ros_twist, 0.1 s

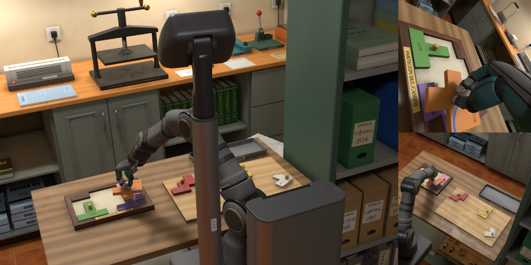R 575 191 939, 2 -3 -100, 81 59 0, 6, tips 13 30 104, 18 48 105, 3 49 105. Base. Camera -908 513 1851, 83 -34 -44, -39 -92 -5

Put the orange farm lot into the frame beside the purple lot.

twist: {linear: {x: 0.040, y: 0.132, z: -0.017}, angular: {x: -0.01, y: 0.01, z: 0.45}}
gripper: {position: 0.000}
thumb: {thumb_x: -0.012, thumb_y: 0.008, thumb_z: -0.003}
index: {index_x: 0.000, index_y: 0.000, index_z: 0.000}
middle: {middle_x: 0.008, middle_y: -0.006, middle_z: -0.010}
cmd_vel: {linear: {x: 0.000, y: 0.000}, angular: {z: 0.00}}
